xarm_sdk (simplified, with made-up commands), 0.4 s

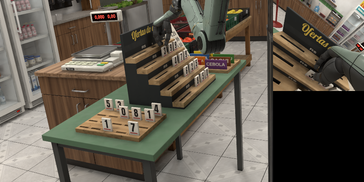R 417 -417 1032, 4 1 -100, 97 -26 3, 11, tips 19 41 149, 30 71 150, 8 72 149, -14 49 76. Base. Camera 19 1319 1391, 30 -90 -32, -95 -27 -13
arm.set_servo_cartesian([416.8, -417.1, 1032.1, 178.2, -1.0, 75.0])
arm.set_gripper_position(84)
arm.move_thumb(19.1, 40.6, 148.8)
arm.move_index(30.3, 70.7, 150.1)
arm.move_middle(8.0, 71.6, 149.4)
arm.move_ring(-13.5, 49.0, 75.6)
base.move(0.0, 0.0, 0.0)

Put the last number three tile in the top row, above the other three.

arm.set_servo_cartesian([415.7, -417.3, 1038.5, 178.2, -1.1, 75.0])
arm.set_gripper_position(81)
arm.move_thumb(19.0, 40.8, 148.8)
arm.move_index(30.3, 70.2, 150.1)
arm.move_middle(8.0, 71.5, 149.6)
arm.move_ring(-13.5, 48.8, 79.4)
base.move(0.0, 0.1, 0.0)
